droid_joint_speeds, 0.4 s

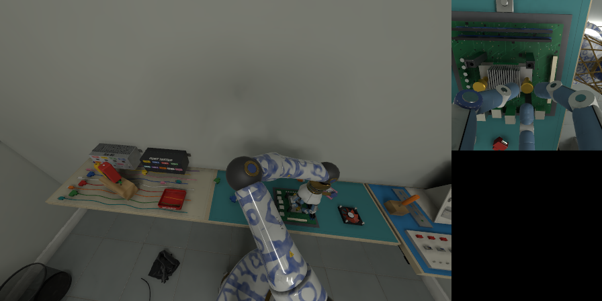R joints -59 65 -82 121 72 71 133, 447 2 78, 0 0 -100, -99 17 0, 22, tips 0 -19 146, 16 10 146, -16 9 146. Torso joints 579. Base. Head 25 45. Camera 14 185 754, 64 30 -71, 42 -91 0

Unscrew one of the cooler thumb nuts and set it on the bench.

[-0.01, 0.06, -0.02, 0.00, 0.06, 0.04, 0.63, 0.84, 0.000, 0.000, 0.000, 0.000, 0.000, 0.000, 0.000, 0.000, 0.000, 0.000, 0.000, 0.000, 0.000, 0.00, 0.00]
